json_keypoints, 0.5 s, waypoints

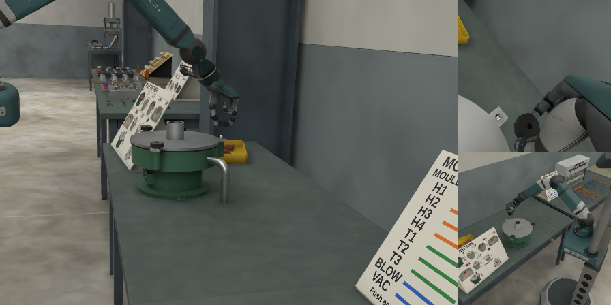R 724 -6 214, 0 0 -100, 100 -3 0, 18, tips 15 22 124, 15 66 126, 7 44 63. Base. Camera 7 -1385 482, 46 86 -23, 89 -46 4
{"arm": {"points": [724.9, -5.6, 334.4, 705.3, -5.5, 214.4, 743.6, -6.5, 214.3], "thumb": [15.2, 21.9, 124.4], "index": [14.7, 66.2, 125.6], "middle": [7.0, 44.3, 62.9]}, "base": [0.0, 0.0, 0.000]}

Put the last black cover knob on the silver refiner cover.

{"arm": {"points": [743.8, 23.4, 328.1, 732.3, 23.4, 208.1, 755.1, 23.7, 208.1], "thumb": [16.8, 42.4, 119.5], "index": [18.2, 46.4, 119.6], "middle": [7.0, 44.4, 62.9]}}
